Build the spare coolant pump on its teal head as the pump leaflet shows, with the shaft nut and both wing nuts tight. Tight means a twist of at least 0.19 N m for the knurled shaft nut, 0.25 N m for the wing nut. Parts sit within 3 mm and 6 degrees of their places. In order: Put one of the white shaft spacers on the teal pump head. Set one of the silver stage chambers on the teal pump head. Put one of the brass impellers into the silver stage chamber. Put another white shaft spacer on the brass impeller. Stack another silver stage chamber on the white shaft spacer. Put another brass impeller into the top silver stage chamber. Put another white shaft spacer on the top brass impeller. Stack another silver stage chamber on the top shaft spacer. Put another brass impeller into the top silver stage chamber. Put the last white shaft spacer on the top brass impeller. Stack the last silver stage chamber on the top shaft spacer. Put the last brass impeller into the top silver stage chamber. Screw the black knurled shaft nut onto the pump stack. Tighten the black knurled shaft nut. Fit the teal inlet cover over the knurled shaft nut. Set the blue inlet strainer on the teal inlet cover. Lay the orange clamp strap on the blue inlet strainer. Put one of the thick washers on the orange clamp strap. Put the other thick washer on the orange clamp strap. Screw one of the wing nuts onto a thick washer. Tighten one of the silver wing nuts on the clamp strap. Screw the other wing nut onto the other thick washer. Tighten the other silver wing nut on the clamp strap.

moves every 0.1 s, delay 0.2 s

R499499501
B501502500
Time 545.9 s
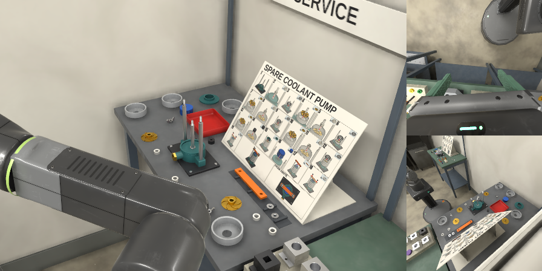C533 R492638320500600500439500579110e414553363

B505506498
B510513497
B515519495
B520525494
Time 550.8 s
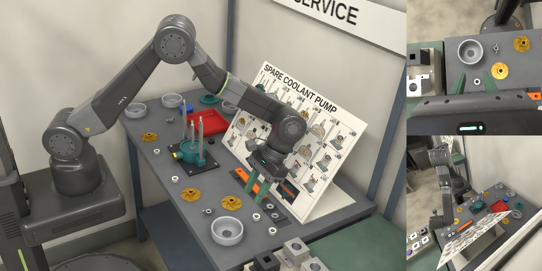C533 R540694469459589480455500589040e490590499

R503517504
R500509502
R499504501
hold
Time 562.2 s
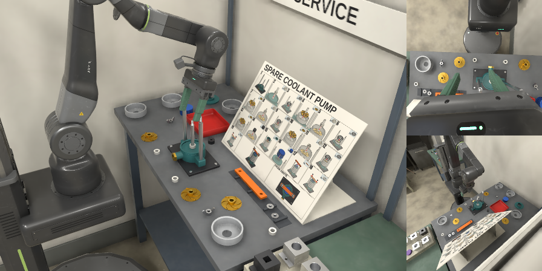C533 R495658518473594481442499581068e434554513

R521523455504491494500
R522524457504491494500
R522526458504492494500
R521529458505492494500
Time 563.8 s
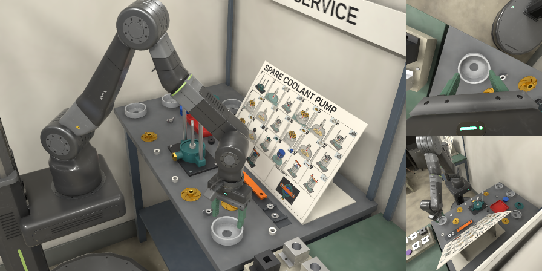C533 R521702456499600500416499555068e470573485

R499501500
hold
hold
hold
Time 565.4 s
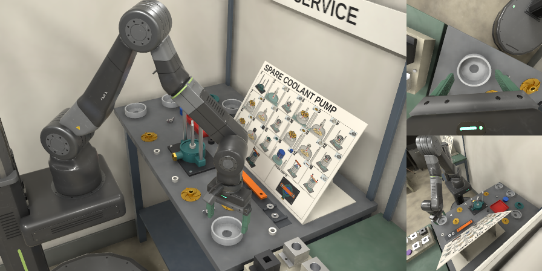C533 R521704456500600500416500555110e471573485

R499506500
R499509500
R498509501
R498507501
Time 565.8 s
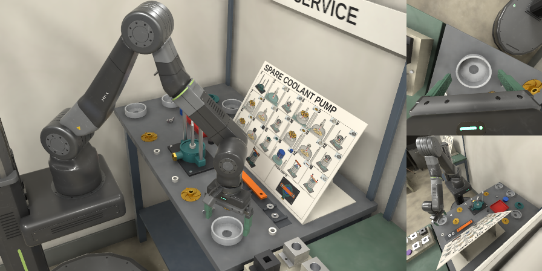C533 R521707456500600500416500555110e473575485

hold
R499500500
hold
hold
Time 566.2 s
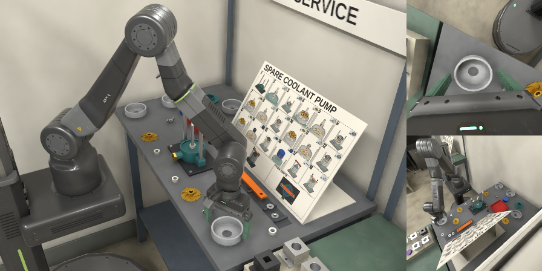C533 R521709456500600500416500555110e474576485

R499499501500500500460
R499499501500500500460
R499499500500500500460
hold
R499500500500500500460
R499500501500500500490
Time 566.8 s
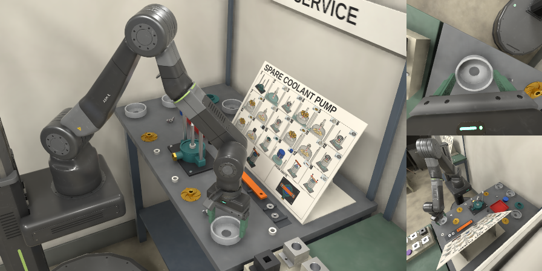C533 R521709456499600500416499555088e474576485

R499498501500500500490
R498492502500500500490
R497484505
R493476517500498499500
R487471529500497500500
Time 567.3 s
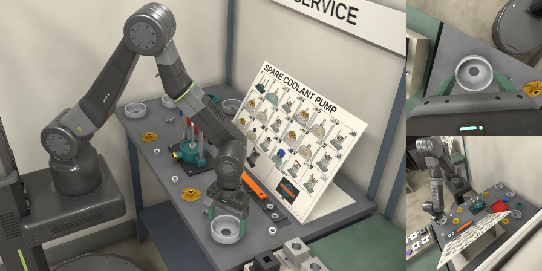C533 R521706457499600500416499555088e472574486

R481470537500494500500
R476472540500492500500
R471474539500491500500
R468476537500490500500
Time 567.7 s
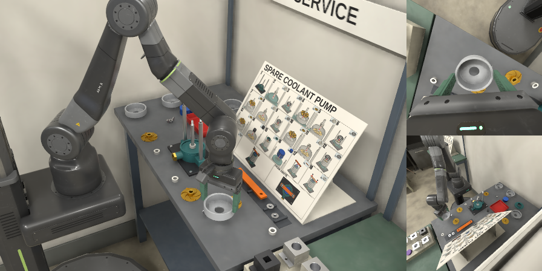C533 R513694472500600500412500548088e459564495

R465477537500489500500
R464477538501489501500
R465478538501489501500
R466480538500489500500
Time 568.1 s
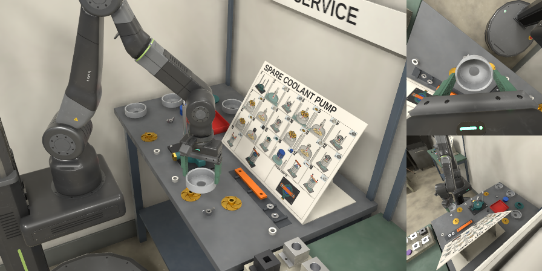C533 R499684488500600500406500534088e440556503

R467481538500489500500
R468481539501489500500
R471482542501489501500
R476482545501489501500
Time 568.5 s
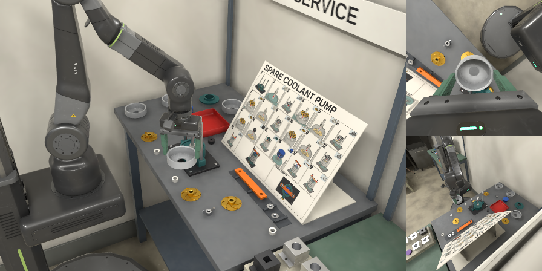C533 R485676505500600499402500518088e420551505

R485483548501489501500
R495485550501490500500
R509488550501490500500
R521492549501490500500
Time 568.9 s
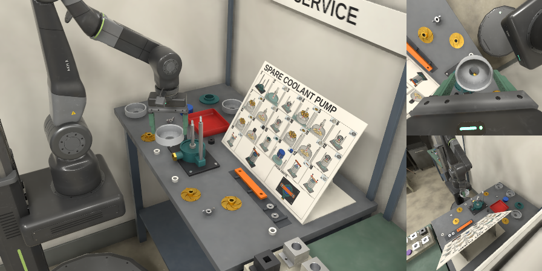C533 R478668525500600499400500502088e411550504

R532497545500492501500
R536502538500494500500
R530515526
R520528514501499500500
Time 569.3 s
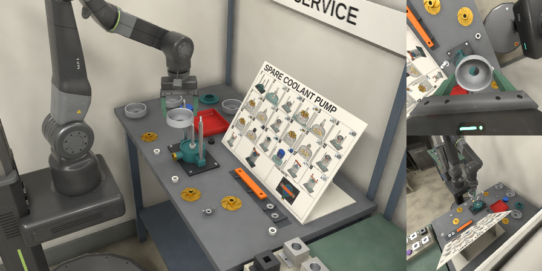C533 R490667544499600499401499490088e423552514

R510538506
R504541502
R500536500
R499528499
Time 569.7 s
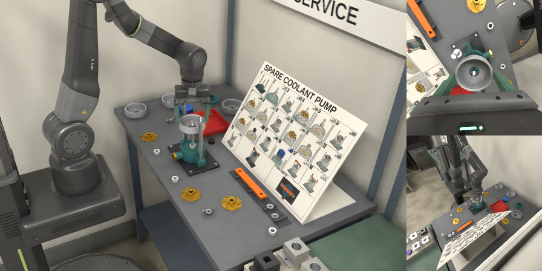C533 R496682548499600500401499489088e436557524

R499518499
R499509500
R499503500
R499501499
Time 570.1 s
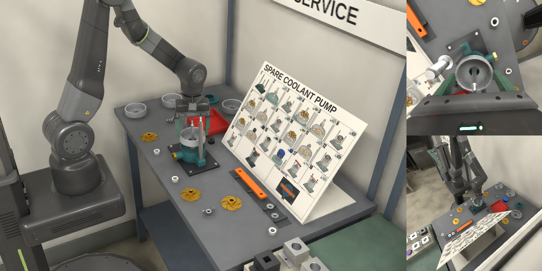C533 R496691548499600500401499489088e442560528

hold
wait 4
R499500499
R499500498
hold
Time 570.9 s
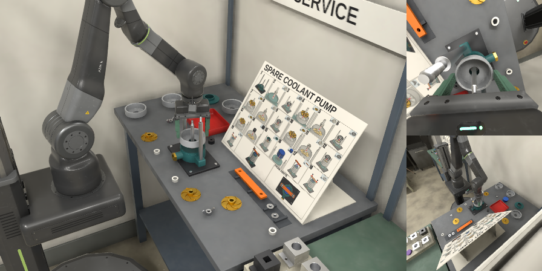C533 R496692548499600500401499489088e442560528

hold
hold
R500502500
R500506500
R500509500
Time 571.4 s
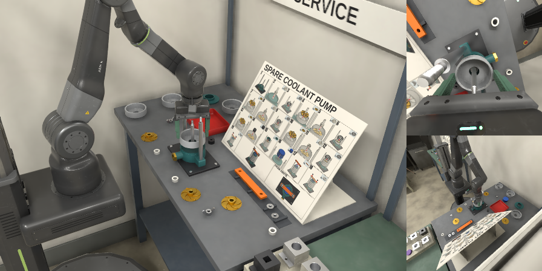C533 R496692548499600500401499489088e443560529

R500509500
R499507500
R499505499
R499502499
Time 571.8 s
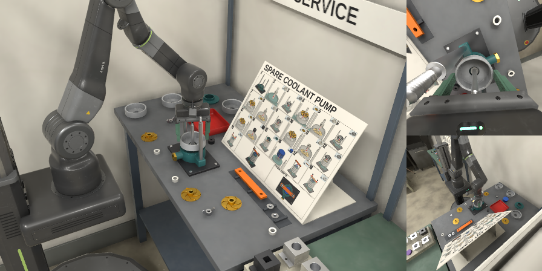C533 R496696548499600500401499489088e446562531

hold
hold
R499500500500500499516
hold
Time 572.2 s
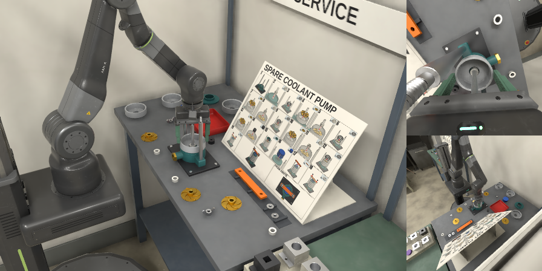C533 R496697548499600500401499489088e446562531

hold
hold
R499499499
R499493499
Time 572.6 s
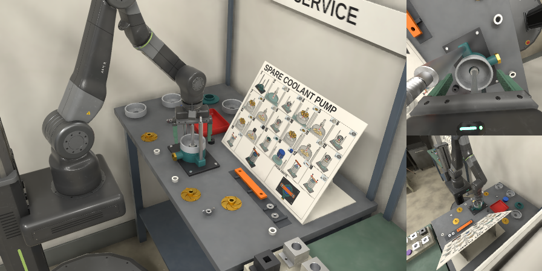C533 R496697548500600500401500489104e446562531

R499484499
R499471499
R499460498
R503459491
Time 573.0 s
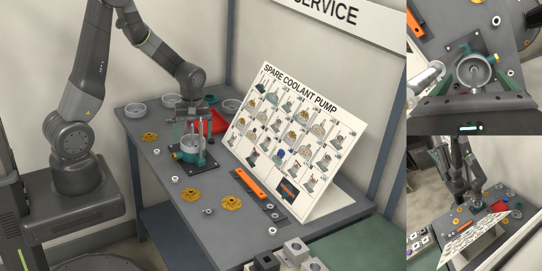C533 R496690548500600500401500489104e441559527

R510465481499501500500
R518479468495505500500
R524492458492508500500
R525501453490510500500
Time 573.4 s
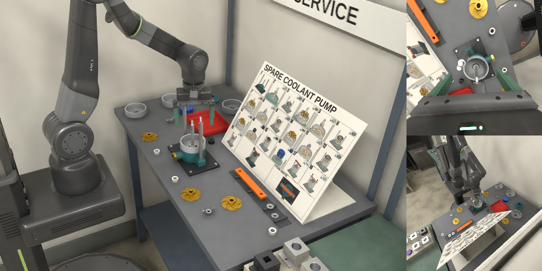C533 R500676540500600497400500492104e434555519

R524504452489511500500
R523507451488512500500
R523509451488512500500
R522513451488512501500
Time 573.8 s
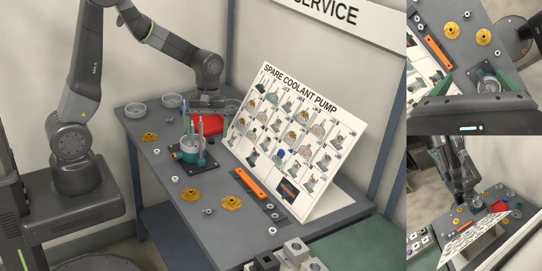C533 R510677519498598482400499508104e443558518

R522517453488512502500
R522521456488512502500
R521525460488512502500
R516531466489511502500
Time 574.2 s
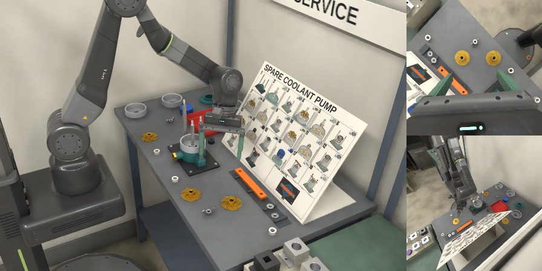C533 R520684499490594467403499526104e459565516

R511536473491509503500
R507532483494506502500
R503524492
R500515497
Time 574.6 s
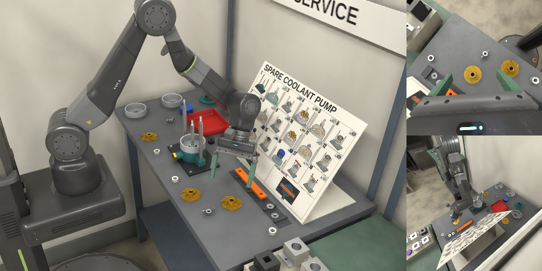C533 R526698487481588457408499539104e476577515

R500509499
R500506500
R499503500
hold
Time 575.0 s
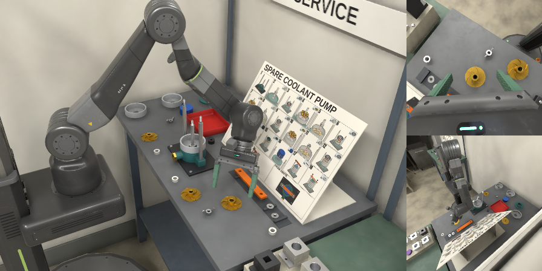C533 R526703486481588457408500539104e479580515

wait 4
R499499501
hold
hold
hold
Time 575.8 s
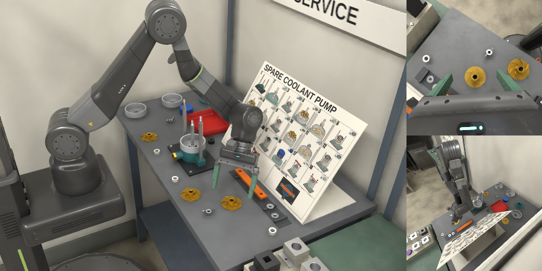C533 R526703487481588457408500539104e479580516

R499507501500501500460
R498514502500501500460
R499517501500500500460
R499515500
R498511499500500500460
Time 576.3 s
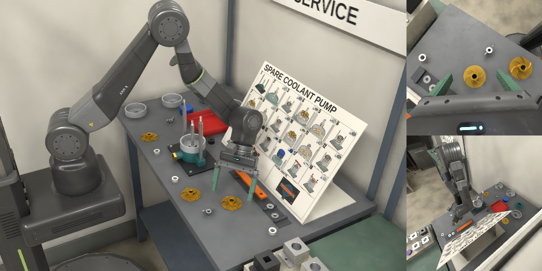C533 R526708487481588457408499540097e482583516

R498507500500500499465
R499503500
hold
hold
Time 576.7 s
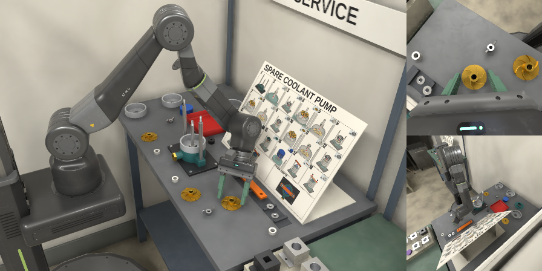C533 R526712487481588457408500540064e484585517

hold
hold
R499499500500500500460
hold
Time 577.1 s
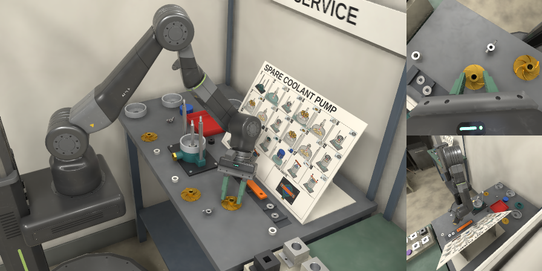C533 R526712487481588457408500540040e484585517

hold
hold
R499496500
R498489501
R497476503500501500500
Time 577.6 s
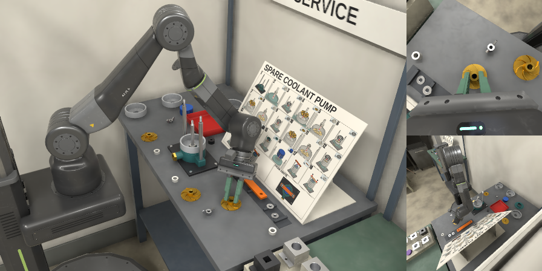C533 R526712487481588457408500540020e484585516

R495463507500503500500
R491455513500506500500
R485455519500510500500
R479458525500512501500
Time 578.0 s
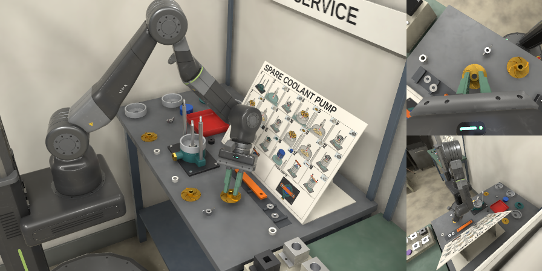C533 R525700489480588458410500543020e475576516

R474462528500513501500
R469466530500513501500
R466469530500513500500
R463472529500514500500
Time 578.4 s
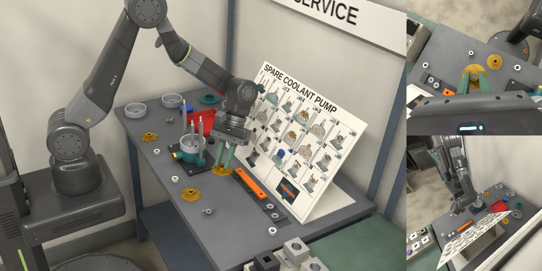C533 R515682500473589462418500558020e462567519

R461476530500514501500
R460480532500513501500
R462482535500513501500
R468485539500514501500
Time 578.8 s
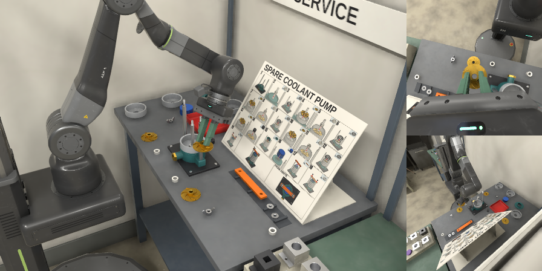C533 R500671513466588468431500573020e447560520

R477489545500514501500
R492495548500513500500
R507501549501511500500
R515507541501507501500
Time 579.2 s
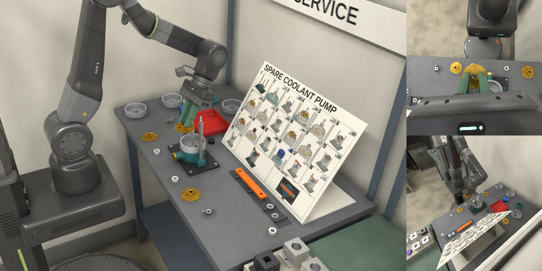C533 R488665531460588475447501585020e442559523

R515511528500504501500
R511512516
R504509507
R500506501
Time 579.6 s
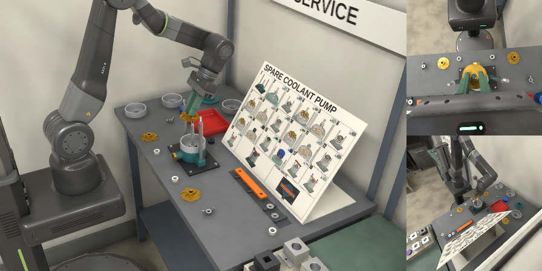C533 R494669546457588478455500589020e449564531

hold
hold
R499500500
hold
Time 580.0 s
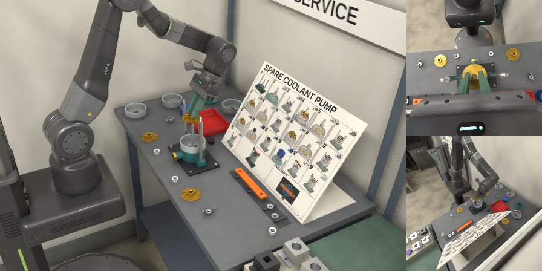C533 R495671547458588479455500589020e450564532

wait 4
R500499499
R500499498
hold
hold
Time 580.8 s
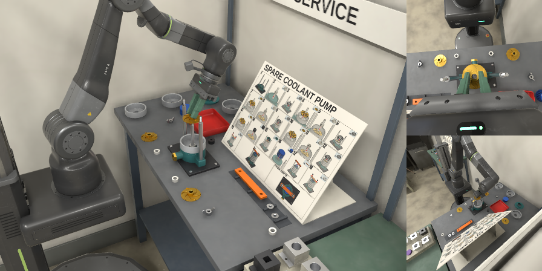C533 R495671547458588479455500589020e450564532

R499499500
R499500500
R500503500
R500507500
R500510500
R500511500
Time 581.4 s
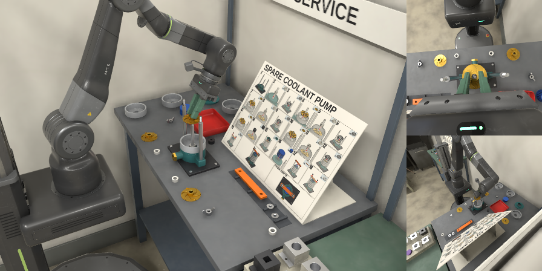C533 R495672547458588479455500589020e451565532

R499511499
R498512499
R499518500
R500524500500500499500
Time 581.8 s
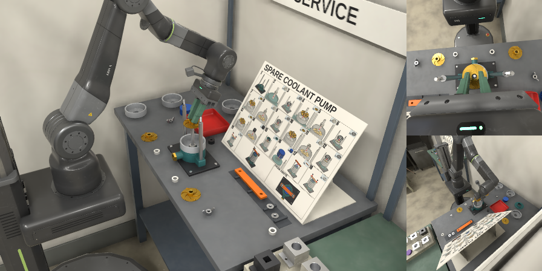C533 R495677547458588479455500589020e454567534

R500529500
R499531499
R499528499
R499522500
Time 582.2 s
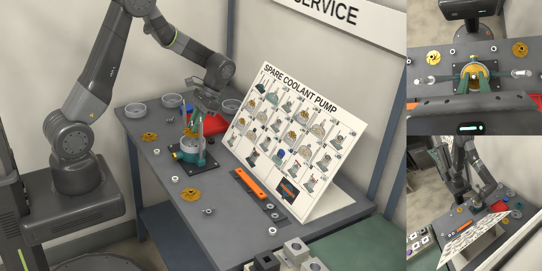C533 R495689548458588479455500589020e459572538

R499515500
R500508499
R500503499
hold
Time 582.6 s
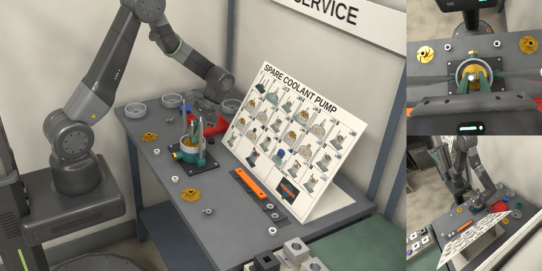C533 R495698548458588479455500589020e463575541

hold
R499501499500500500520
hold
hold
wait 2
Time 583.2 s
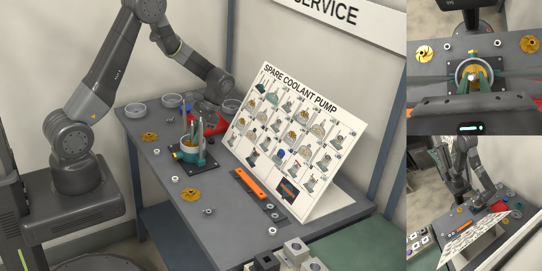C533 R495698548458588479455500589020e463575541

hold
R499495499
R500488500
R499477500
